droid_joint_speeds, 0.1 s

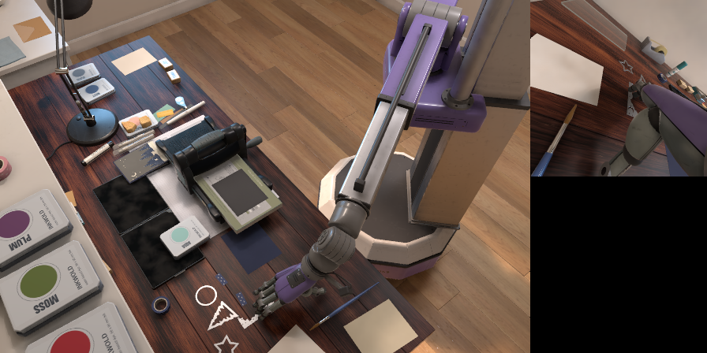R joints -73 81 270 -28 -56 53, 352 775 4, -3 -1 -100, 86 51 -3, 93, tips 14 -37 105, 21 131 99, 4 132 103, -13 132 99, -32 124 77. Torso joints 580. Camera 339 1228 1084, 10 -61 -78, -99 -16 -1

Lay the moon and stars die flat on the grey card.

[0.01, -0.02, 0.019, 0.00, 0.02, 0.00, 0.00, 0.000, 0.000, 0.000, 0.000, 0.000, 0.000, 0.000, 0.000, 0.000, 0.000, 0.000, 0.000, 0.000, 0.000, 0.000, 0.000]
